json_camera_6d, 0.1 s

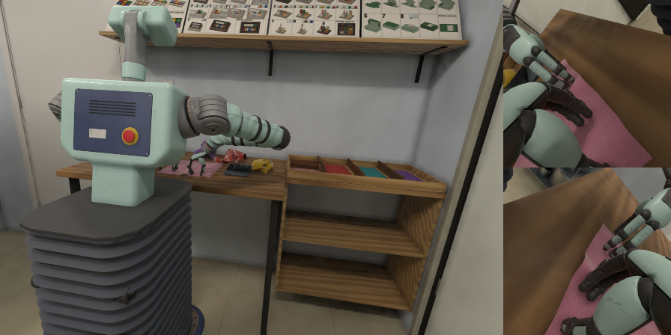R -253 25 1145, -6 96 27, -98 -11 16, 32, tips 13 20 104, 17 65 105, 4 63 105. L -400 4 1170, -6 96 27, -98 -10 17, 57, tips 12 -4 105, 18 -74 106, 3 -74 105. Base. Camera 1158, 6 -96 -27
{"right": {"position": [-0.253, 0.025, 1.145], "rotation": [-0.188, 0.258, -0.948, -0.980, -0.109, 0.165], "gripper": 0.032, "thumb": [0.013, 0.020, 0.104], "index": [0.017, 0.065, 0.105], "middle": [0.004, 0.063, 0.105]}, "left": {"position": [-0.400, 0.004, 1.170], "rotation": [-0.193, 0.256, -0.947, -0.980, -0.105, 0.171], "gripper": 0.057, "thumb": [0.012, -0.004, 0.105], "index": [0.018, -0.074, 0.106], "middle": [0.003, -0.074, 0.105]}, "base": [0.000, 0.000, 0.000]}

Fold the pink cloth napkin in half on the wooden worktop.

{"right": {"position": [-0.253, 0.027, 1.146], "rotation": [-0.188, 0.257, -0.948, -0.980, -0.107, 0.165], "gripper": 0.043, "thumb": [0.012, 0.012, 0.104], "index": [0.017, 0.068, 0.106], "middle": [0.004, 0.066, 0.106]}, "left": {"position": [-0.400, 0.004, 1.170], "rotation": [-0.193, 0.255, -0.947, -0.980, -0.105, 0.171], "gripper": 0.058, "thumb": [0.013, -0.004, 0.105], "index": [0.018, -0.075, 0.106], "middle": [0.003, -0.075, 0.105]}, "base": [0.000, 0.000, 0.000]}
